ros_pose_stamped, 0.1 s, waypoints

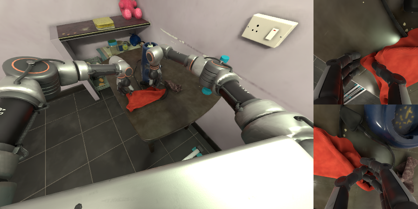R 687 -125 56, 0 0 -100, 58 -82 0, 0, tips 0 -6 145, 23 -4 144, 0 10 150, -23 -4 144. L 691 83 23, 0 0 -100, -50 -87 0, 28, tips 0 24 145, 23 -21 146, 0 -22 147, -23 -21 147. Base. Head -12 53. Camera 122 -16 596, 58 -13 -80, -21 -98 0
right_pose: {position: {x: 0.6868, y: -0.1246, z: 0.0565}, orientation: {x: -0.953, y: -0.302, z: -0.002, w: 0.001}}
right_gripper: {position: 0.0000}
right_thumb: {thumb_x: 0.0000, thumb_y: -0.0059, thumb_z: 0.1445}
right_index: {index_x: 0.0230, index_y: -0.0040, index_z: 0.1438}
right_middle: {middle_x: 0.0000, middle_y: 0.0099, middle_z: 0.1503}
right_ring: {ring_x: -0.0230, ring_y: -0.0035, ring_z: 0.1440}
left_pose: {position: {x: 0.6908, y: 0.0830, z: 0.0232}, orientation: {x: 0.966, y: -0.257, z: 0.003, w: 0.001}}
left_gripper: {position: 0.0278}
left_thumb: {thumb_x: 0.0000, thumb_y: 0.0236, thumb_z: 0.1448}
left_index: {index_x: 0.0230, index_y: -0.0210, index_z: 0.1463}
left_middle: {middle_x: 0.0000, middle_y: -0.0220, middle_z: 0.1467}
left_ring: {ring_x: -0.0230, ring_y: -0.0212, ring_z: 0.1466}
base: {forward: 0.0000, left: 0.0000, turn_left: 0.000}
head: {pan: -0.216, tilt: 0.933}

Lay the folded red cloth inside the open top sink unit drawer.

right_pose: {position: {x: 0.6868, y: -0.1253, z: 0.0565}, orientation: {x: -0.953, y: -0.302, z: -0.005, w: 0.000}}
right_gripper: {position: 0.0006}
right_thumb: {thumb_x: 0.0000, thumb_y: 0.0054, thumb_z: 0.1388}
right_index: {index_x: 0.0230, index_y: -0.0035, index_z: 0.1436}
right_middle: {middle_x: 0.0000, middle_y: -0.0065, middle_z: 0.1436}
right_ring: {ring_x: -0.0230, ring_y: -0.0039, ring_z: 0.1438}
left_pose: {position: {x: 0.6917, y: 0.0841, z: 0.0255}, orientation: {x: 0.967, y: -0.256, z: 0.003, w: 0.001}}
left_gripper: {position: 0.0379}
left_thumb: {thumb_x: 0.0000, thumb_y: 0.0284, thumb_z: 0.1448}
left_index: {index_x: 0.0230, index_y: -0.0260, index_z: 0.1470}
left_middle: {middle_x: 0.0000, middle_y: -0.0259, middle_z: 0.1459}
left_ring: {ring_x: -0.0230, ring_y: -0.0262, ring_z: 0.1468}
base: {forward: -0.0003, left: 0.0007, turn_left: 0.001}
head: {pan: -0.222, tilt: 0.934}
